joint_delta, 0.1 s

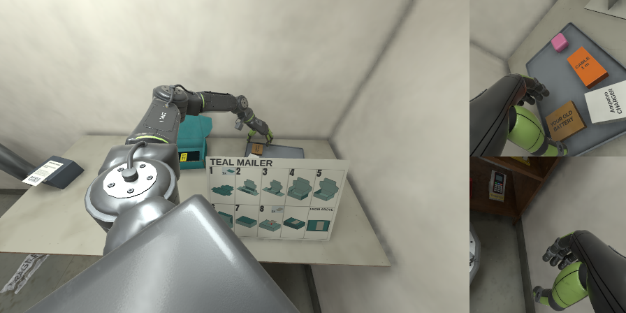R joints 8 61 -105 91 -64 -49 139, 115 -328 601, 0 0 -100, 98 19 0, 42, tips 15 18 124, 21 75 125, 4 75 125, -13 76 122, -27 78 109. L joints 79 62 -102 65 130 -45 -71, 540 414 887, 5 5 -100, -62 79 1, 80, tips 15 1 125, 21 -94 125, 4 -95 125, -13 -95 122, -28 -96 107. Torso joints 471. Base. Head 49 49. Camera 73 59 1437, 44 49 -75, 75 -66 0

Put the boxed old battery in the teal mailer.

R500500500500500500500501t500500500i501500500r500500500l500501500 L495497502497502502497494t500497500i500506500m500505500r500505500l500504502 B500500500
